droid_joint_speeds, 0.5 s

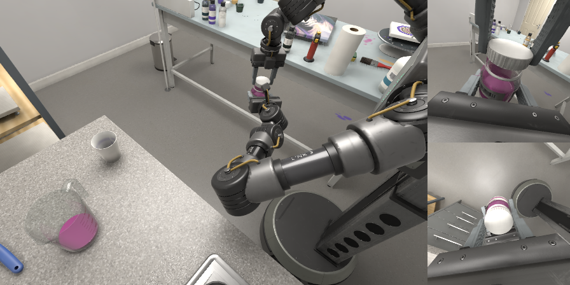R joints 123 -16 -123 81 -52 37 -122, 501 78 155, 0 0 -100, -73 -68 0, 56. L joints 52 46 -91 128 17 -37 -127, 508 73 85, 69 -68 -26, -70 -71 0, 66. Torso joints 770. Camera 178 752 652, 40 -50 -77, -75 -66 3

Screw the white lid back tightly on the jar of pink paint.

[-0.04, 0.00, -0.01, 0.01, 0.01, -0.04, 0.01, 0.55, 0.00, 0.00, 0.00, 0.00, 0.00, 0.00, 0.00, 0.47, 0.000]
